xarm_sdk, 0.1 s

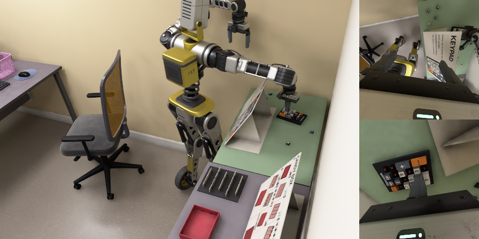R 352 -411 40, 0 0 -100, -15 99 0, 0. L 259 -129 422, 0 0 -100, 0 -100 0, 110. Base. Camera -1010 -1199 1197, 47 64 -61, 74 -66 -12
right.set_servo_cartesian([352.4, -410.7, 39.8, 180.0, -0.1, -171.3])
right.set_gripper_position(0)
left.set_servo_cartesian([258.6, -129.4, 422.0, 179.9, -0.1, 0.1])
left.set_gripper_position(850)
base.move(0.0, 0.0, 0.0)

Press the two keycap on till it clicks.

right.set_servo_cartesian([345.7, -417.0, 50.3, 180.0, -0.1, -171.0])
right.set_gripper_position(232)
left.set_servo_cartesian([259.6, -130.7, 421.9, 180.0, 0.0, 0.1])
base.move(0.2, 0.0, 0.0)
